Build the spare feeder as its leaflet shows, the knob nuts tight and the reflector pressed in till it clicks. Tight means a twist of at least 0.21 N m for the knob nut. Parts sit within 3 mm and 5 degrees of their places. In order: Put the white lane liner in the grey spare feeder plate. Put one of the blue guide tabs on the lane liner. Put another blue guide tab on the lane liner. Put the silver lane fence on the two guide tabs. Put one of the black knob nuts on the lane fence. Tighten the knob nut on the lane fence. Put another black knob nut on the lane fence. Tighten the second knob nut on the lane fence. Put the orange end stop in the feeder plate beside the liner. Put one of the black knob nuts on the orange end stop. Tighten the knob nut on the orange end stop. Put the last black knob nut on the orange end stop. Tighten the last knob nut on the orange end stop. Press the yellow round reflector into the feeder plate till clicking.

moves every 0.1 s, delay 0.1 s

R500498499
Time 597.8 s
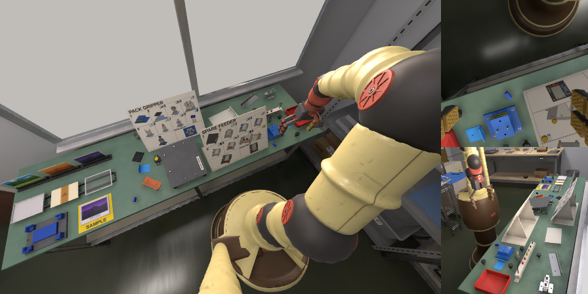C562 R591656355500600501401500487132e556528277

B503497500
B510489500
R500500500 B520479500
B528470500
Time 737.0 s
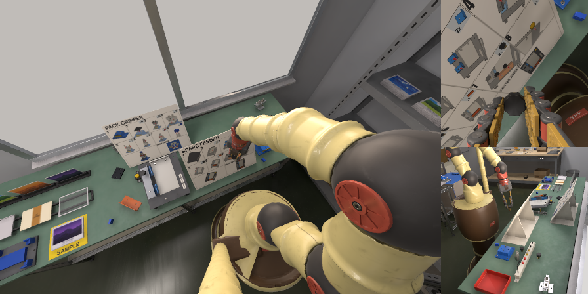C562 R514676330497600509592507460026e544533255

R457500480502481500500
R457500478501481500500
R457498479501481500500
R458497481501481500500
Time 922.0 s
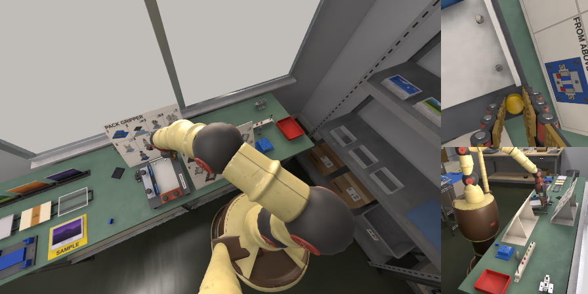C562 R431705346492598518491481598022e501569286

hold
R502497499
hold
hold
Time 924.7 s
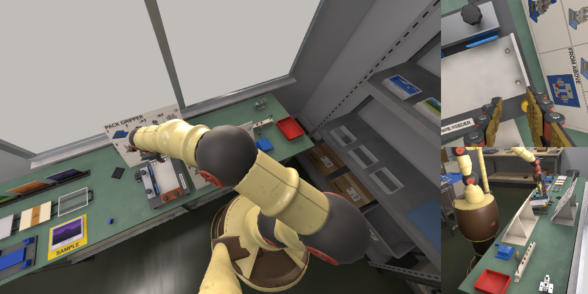C562 R420682331492598519485480597032e504559275

R488477471500494499540
R494478468500495499540
R497478467500495499540
R499480468500495499540
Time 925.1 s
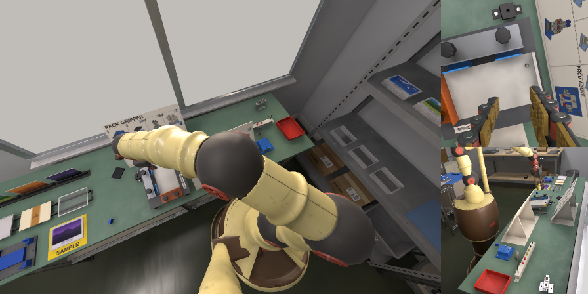C562 R417673318492598519477479595053e506555269

R500482470500495499540
R502485473500495499540
R502487477500496500540
R502489481499497500540
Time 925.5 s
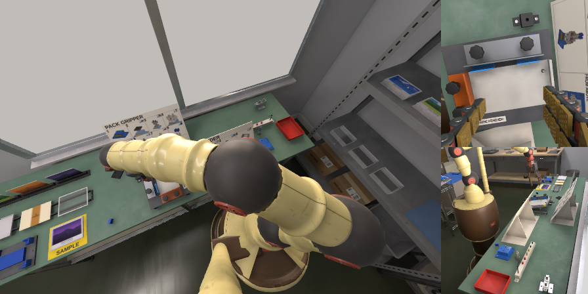C562 R417668309492598520471479593084e510551264

R501491485499498499540
R500493490500499499540
R500496494
hold
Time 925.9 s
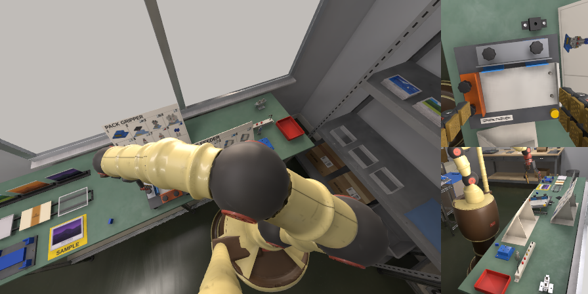C562 R416666304493598519469479593119e511550263

hold
hold
hold
hold
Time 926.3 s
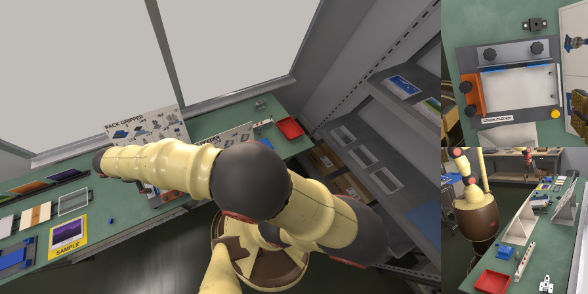C562 R416666304493598519469479593132e511550263

hold
hold
hold
hold
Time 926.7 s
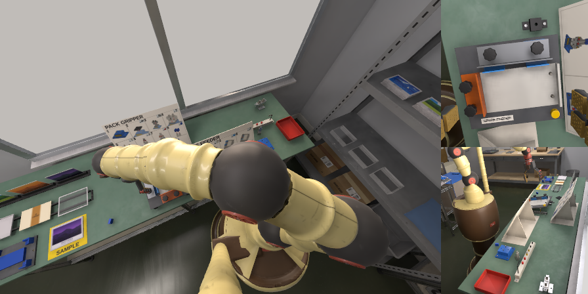C562 R416666304493598519469480593132e511550263

hold
hold
hold
hold
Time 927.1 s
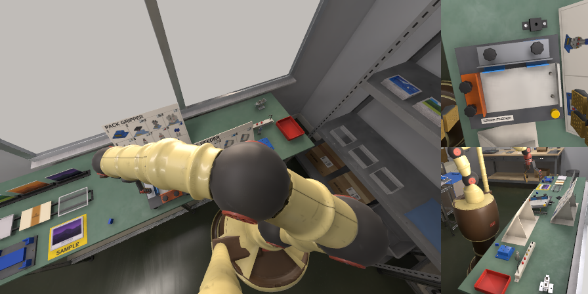C562 R416666304493598519469480593132e511550263

done
